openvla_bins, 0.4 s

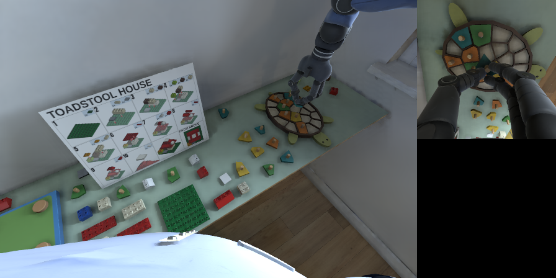R 370 -168 747, 0 58 81, 63 63 -46, 0, tips 0 -12 176, 15 14 178, -15 6 176. Base. Camera 611, 0 -58 -82

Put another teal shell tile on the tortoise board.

159 123 132 129 96 83 1 128 128 128 128 128 128 128 128 128 128 128 128
